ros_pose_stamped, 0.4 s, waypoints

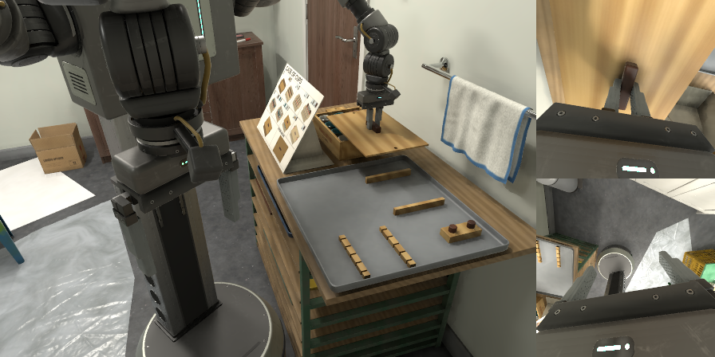R 544 -275 431, 0 0 -100, 0 -100 0, 110. L 238 654 144, 0 0 -100, -52 -85 0, 18. Base. Camera 863 -448 718, -62 58 -53, 71 70 -7
right_pose: {position: {x: 0.5439, y: -0.2749, z: 0.4306}, orientation: {x: 1.000, y: 0.000, z: -0.001, w: 0.000}}
right_gripper: {position: 0.1100}
left_pose: {position: {x: 0.2378, y: 0.6544, z: 0.1443}, orientation: {x: 0.962, y: -0.271, z: 0.001, w: 0.000}}
left_gripper: {position: 0.0176}
base: {forward: 0.0000, left: 0.0000, turn_left: 0.000}

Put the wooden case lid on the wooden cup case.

right_pose: {position: {x: 0.5438, y: -0.2755, z: 0.4304}, orientation: {x: 1.000, y: 0.000, z: 0.000, w: 0.000}}
left_pose: {position: {x: 0.1006, y: 0.7396, z: 0.1464}, orientation: {x: 0.963, y: -0.271, z: 0.001, w: -0.001}}
left_gripper: {position: 0.0005}
base: {forward: 0.0000, left: 0.0001, turn_left: 0.000}
